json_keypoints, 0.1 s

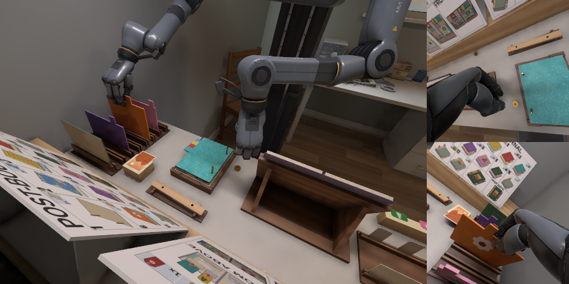R 562 -323 176, 7 1 -100, 98 16 7, 0, tips 16 40 123, 24 54 124, 6 54 125, -13 41 58. L 447 95 141, -39 -20 -90, -71 -55 43, 10, tips 17 -33 124, 25 -60 124, 6 -61 125, -14 -61 121. Base. Camera 861 274 513, -64 -43 -64, -61 79 8
{"right": {"points": [554.3, -323.5, 296.1, 552.4, -324.1, 175.7, 572.1, -320.9, 177.0], "thumb": [15.9, 40.4, 123.0], "index": [24.2, 54.5, 123.9], "middle": [5.6, 54.1, 124.8], "ring": [-13.3, 40.8, 58.2]}, "left": {"points": [494.7, 119.2, 248.2, 436.5, 87.1, 147.1, 458.1, 103.9, 133.9], "thumb": [16.6, -33.3, 123.8], "index": [24.7, -59.7, 124.4], "middle": [5.6, -60.6, 124.8], "ring": [-13.8, -61.0, 121.2]}, "base": [0.0, 0.0, 0.000]}

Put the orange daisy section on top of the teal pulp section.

{"right": {"points": [545.8, -275.6, 315.2, 543.7, -276.2, 194.8, 563.4, -272.9, 196.1], "thumb": [22.1, 75.7, 103.3], "index": [23.1, 37.3, 115.5], "middle": [5.6, 34.2, 112.8], "ring": [-13.2, 41.2, 57.3]}, "left": {"points": [494.4, 119.8, 248.3, 436.2, 87.6, 147.2, 458.0, 104.4, 133.9], "thumb": [16.3, -33.4, 123.6], "index": [24.3, -60.0, 124.4], "middle": [5.6, -59.8, 124.1], "ring": [-13.4, -60.9, 121.2]}}
